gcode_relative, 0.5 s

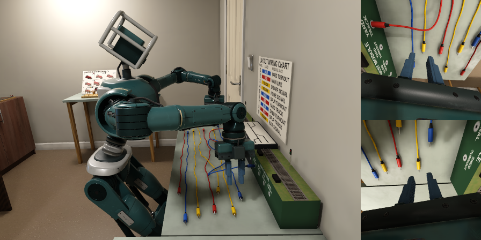R 437 -394 105, 1 -18 -98, 98 19 -2, 26. L 433 302 106, 2 18 -98, -98 18 1, 26. Base. Camera 324 -1049 508, -6 95 -30, 100 5 -5

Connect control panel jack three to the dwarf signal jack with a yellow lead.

T1 G91 G1 X-5.2 Y-11.1 Z-52.9 A-1.1 B-1.1 C-9.1 S25.7
T2 G91 G1 X-6.3 Y17.5 Z-53.8 A1.1 B-1.0 C9.1 S25.7
